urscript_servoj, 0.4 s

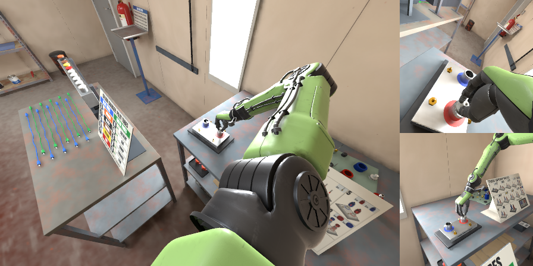R joints -54 91 81 3 101, 357 -587 926, 0 3 -100, 98 -21 -1, 4, tips 15 38 124, 24 57 125, 6 57 125, -11 43 56. Torso joints 823. Base. Head -52 50. Camera 97 -61 1574, 40 -51 -77, -79 -61 0
servoj([-0.9435, 1.5834, 1.4089, 0.0559, 1.7672])
rq_move(243)
set_thumb([0.015, 0.038, 0.124])
set_index([0.024, 0.057, 0.125])
set_middle([0.006, 0.057, 0.125])
set_ring([-0.011, 0.043, 0.056])
set_torso([0.823])
set_base([0.000, 0.000, 0.0000])
set_head([-0.9089, 0.8729])

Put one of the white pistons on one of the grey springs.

servoj([-0.9444, 1.5845, 1.4069, 0.0583, 1.7685])
set_thumb([0.015, 0.036, 0.124])
set_index([0.024, 0.058, 0.125])
set_middle([0.006, 0.058, 0.125])
set_base([0.000, 0.000, 0.0002])
